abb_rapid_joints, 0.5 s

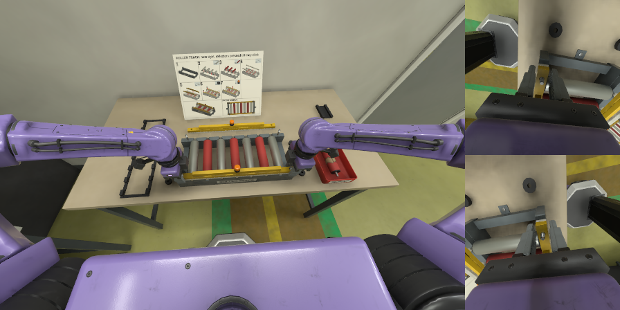R joints 138 62 32 132 -61 -78 -11, 381 -248 82, 0 0 -100, -100 -1 0, 30. L joints 129 46 43 130 -59 -72 1, 379 171 82, 0 0 -100, 100 1 0, 30. Torso joints 760. Base. Head -4 57. Camera 120 -4 612, 54 -4 -84, -6 -100 0
T_ROB_R: MoveAbsJ [137.9,61.5,31.9,131.8,-60.9,-77.8,-10.6], vmax, fine, tool0;
T_ROB_R: g_MoveTo 29.9;
T_ROB_L: MoveAbsJ [129.1,45.9,43.2,130.1,-58.8,-72.2,0.8], vmax, fine, tool0;
T_ROB_L: g_MoveTo 29.9;
Set_torso [760.2];
Set_base [0.0,0.0,0.0];
Set_head [-3.7,57.3];

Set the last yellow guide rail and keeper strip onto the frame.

T_ROB_R: MoveAbsJ [138.6,54.8,38.2,119.9,-47.2,-82.9,-17.0], vmax, fine, tool0;
T_ROB_L: MoveAbsJ [131.1,43.3,48.0,118.5,-45.7,-80.2,-6.8], vmax, fine, tool0;
